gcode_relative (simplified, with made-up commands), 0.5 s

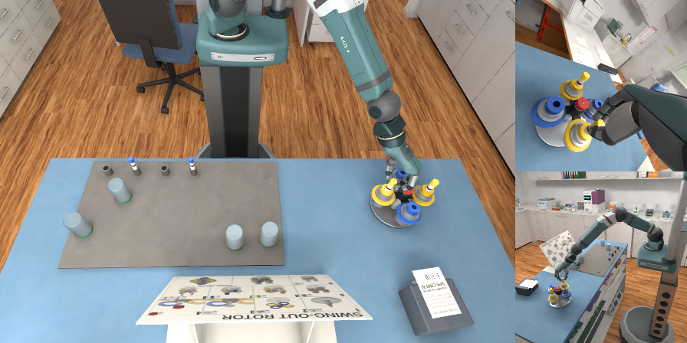R 586 475 156, 4 0 -100, 73 68 4, 13, tips 16 32 124, 22 57 125, 4 61 125. Base. Camera 1039 51 862, -56 5 -83, 2 100 4

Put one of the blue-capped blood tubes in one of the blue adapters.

G91 G1 X-0.2 Y-0.7 Z2.9 A0.0 B0.0 C0.0 S30.7
M100 (thumb) -0.1 -5.8 0.0
M100 (index) 0.2 11.2 0.1
M100 (middle) 0.0 7.6 0.2
